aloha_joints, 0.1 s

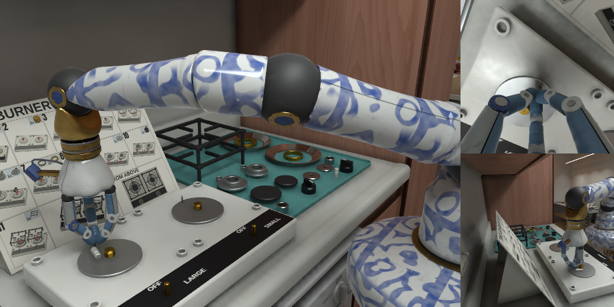R joints -56 66 -52 46 47 83 106, 552 388 78, 0 0 -100, 8 -100 0, 0, tips 0 -7 147, 3 2 145, -8 3 147. Torso joints 583. Base. Camera -45 715 472, 61 -71 -36, -76 -65 -2
[-0.979, 1.151, -0.904, 0.811, 0.812, 1.442, 1.856, 0.00, 0.000, -0.007, 0.147, 0.003, 0.002, 0.145, -0.008, 0.003, 0.147, 0.583, 0.000, 0.000, 0.000]

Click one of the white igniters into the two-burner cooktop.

[-0.976, 1.169, -0.896, 0.811, 0.816, 1.427, 1.856, 0.00, 0.000, 0.006, 0.141, -0.009, -0.005, 0.138, 0.008, -0.005, 0.138, 0.582, 0.000, 0.000, 0.000]
